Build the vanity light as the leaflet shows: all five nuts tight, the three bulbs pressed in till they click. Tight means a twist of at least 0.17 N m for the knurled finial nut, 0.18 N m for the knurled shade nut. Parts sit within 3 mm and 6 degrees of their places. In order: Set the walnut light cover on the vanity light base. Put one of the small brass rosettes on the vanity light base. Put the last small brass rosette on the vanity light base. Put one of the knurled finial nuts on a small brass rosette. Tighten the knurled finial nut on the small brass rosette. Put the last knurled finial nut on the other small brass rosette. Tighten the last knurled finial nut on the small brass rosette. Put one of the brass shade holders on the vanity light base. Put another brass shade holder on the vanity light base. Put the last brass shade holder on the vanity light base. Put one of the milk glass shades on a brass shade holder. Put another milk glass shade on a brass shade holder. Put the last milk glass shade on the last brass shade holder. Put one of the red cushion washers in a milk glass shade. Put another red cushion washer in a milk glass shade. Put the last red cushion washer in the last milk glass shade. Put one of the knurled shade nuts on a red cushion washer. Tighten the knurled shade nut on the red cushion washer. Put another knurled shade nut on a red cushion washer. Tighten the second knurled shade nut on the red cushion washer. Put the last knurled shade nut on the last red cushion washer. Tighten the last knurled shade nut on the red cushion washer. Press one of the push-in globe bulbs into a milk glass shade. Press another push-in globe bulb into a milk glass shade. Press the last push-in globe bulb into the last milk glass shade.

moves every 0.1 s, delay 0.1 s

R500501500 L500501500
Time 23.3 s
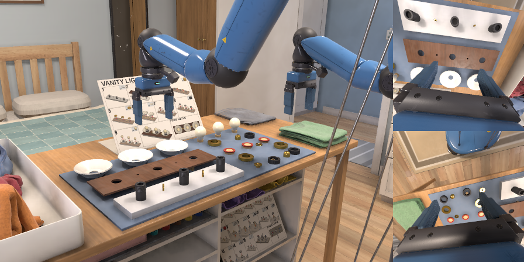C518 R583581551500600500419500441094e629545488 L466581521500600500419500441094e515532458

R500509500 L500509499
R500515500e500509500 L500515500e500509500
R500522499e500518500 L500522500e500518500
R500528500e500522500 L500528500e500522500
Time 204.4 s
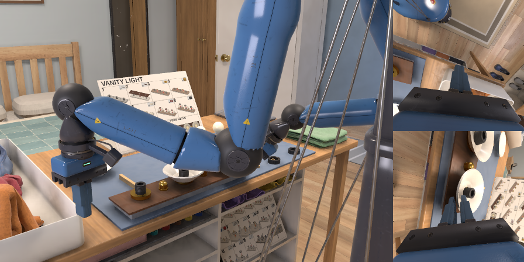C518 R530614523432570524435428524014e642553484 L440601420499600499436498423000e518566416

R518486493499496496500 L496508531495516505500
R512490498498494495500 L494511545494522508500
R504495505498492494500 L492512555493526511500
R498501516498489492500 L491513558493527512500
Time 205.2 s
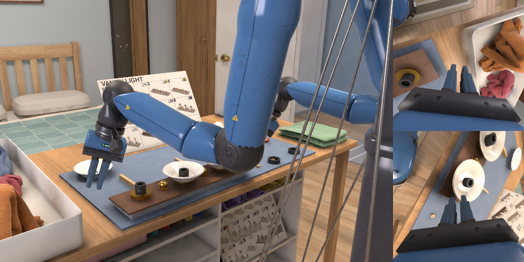C518 R534606535447585502415447502014e622558472 L434605462466594493408466484014e519566422

R495508558503473479500 L491512564501528514500
R495507560505472478500 L492511566503529514500
R494507560507472479500 L493511567504530514500
R494506555509475481500 L494511563505528513500
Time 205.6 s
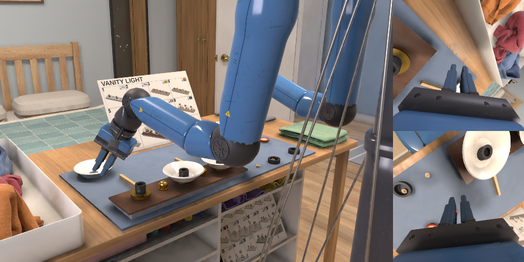C518 R532608560478597491410476462014e596567500 L431608491448585513418447522014e518566426

R495505548509479484500 L494510558506525511500
R496506536507485489500 L496514547506522509500
R497506522505492495500 L497520536507520508500
R498506511503496498500 L499523522506514506500
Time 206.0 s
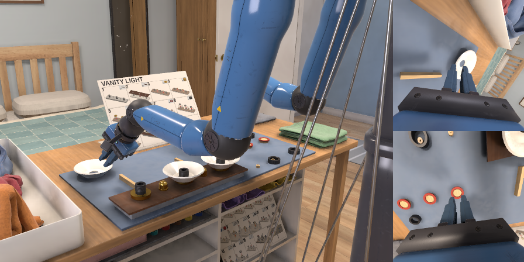C518 R530608579499600498422498437014e581564518 L429612515445574539440433544014e514564432

L499521509503508503500
R500505501 L499516502502504501500
L499510499
hold
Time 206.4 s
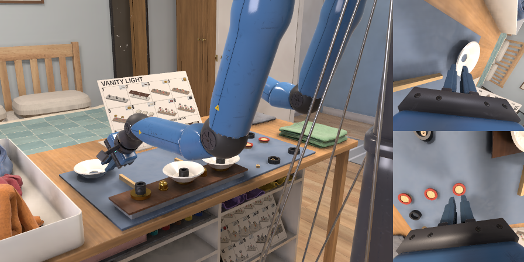C518 R530608581500600500424500435014e580564520 L428617519447570548449428547014e513564433

hold
hold
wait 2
L497511503
L492517506
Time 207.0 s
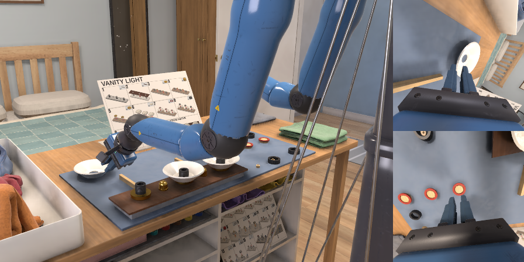C518 R530608581500600500424500436014e580564520 L428618519447570549448428547014e513564433

L489519508
L490520509
L492517508
L494513506
